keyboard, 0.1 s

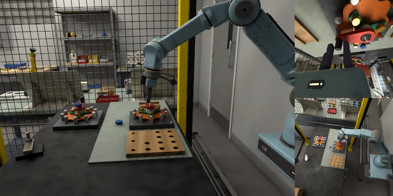R -2 238 850, -18 98 -1, 6 0 -100, 26. Base. Camera 318, -1 27 96, 100 3 0

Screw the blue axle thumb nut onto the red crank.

> r5
